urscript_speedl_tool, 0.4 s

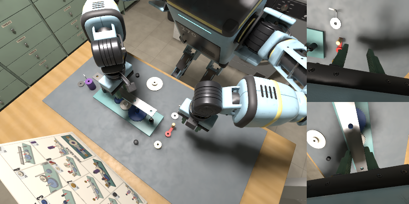R -121 525 308, 0 100 0, -58 0 -82, 31. L 138 570 193, 0 100 0, 82 0 -58, 46. Base. Camera 676, 0 89 45, 100 0 0

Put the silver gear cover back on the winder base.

speedl(in_tool([0.000, 0.001, 0.019, 0.00, 0.00, 0.00]), a=5) # right
rq_move(207) # right
speedl(in_tool([0.000, 0.000, 0.000, 0.00, 0.00, 0.00]), a=5) # left
rq_move(149) # left
set_base([0.000, 0.000, 0.000])
